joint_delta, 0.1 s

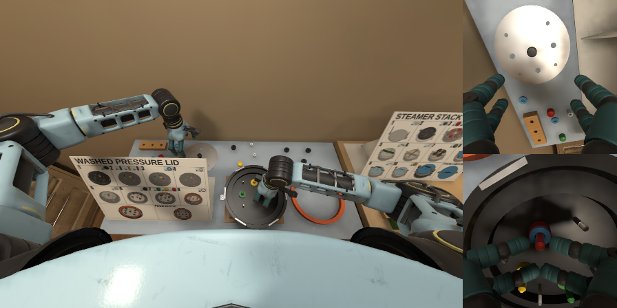R joints 33 48 -75 127 43 -86 -79, 291 -128 66, 1 3 -100, -90 44 0, 19, tips 19 -18 109, 19 17 109, -19 8 109, -19 -8 109. L joints 76 45 -96 96 79 -76 36, 479 197 130, -1 0 -100, -96 27 1, 87, tips 19 51 131, 19 -52 131, -19 -52 131, -19 51 131. Torso joints 856. Base. Head 0 60. Camera 120 0 679, 49 0 -87, 0 -100 0

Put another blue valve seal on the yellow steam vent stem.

R514514520530529475507511t500496500i500505500m500514500r500486500 L483497473416505555225479t500488492i500511495m500511495r500488492 B500500500
